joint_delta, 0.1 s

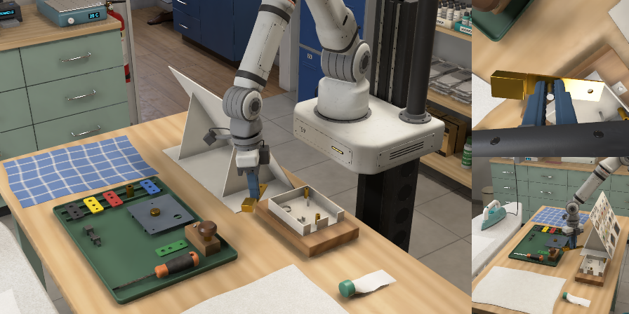R joints -22 32 110 10 40 -126, 507 212 127, -7 10 -99, -63 -77 -3, 9. Torso joints 609. Base. Camera 1240 1314 933, -46 -75 -47, -84 54 -2

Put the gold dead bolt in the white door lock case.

R442469568506490314491 B500500500
